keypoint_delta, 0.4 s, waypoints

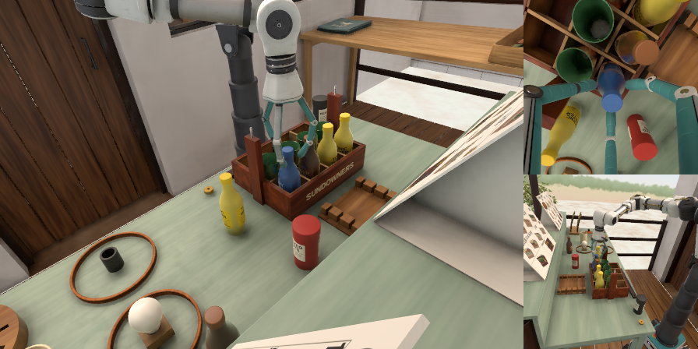R 22 410 611, 1 100 -2, 66 -3 -75, 48, tips 0 -30 199, 26 15 199, -26 16 200. Base. Camera 566, -6 60 80, 100 9 0

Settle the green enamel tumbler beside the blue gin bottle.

R500483500497501503503501496t500499500i501500500m499500500
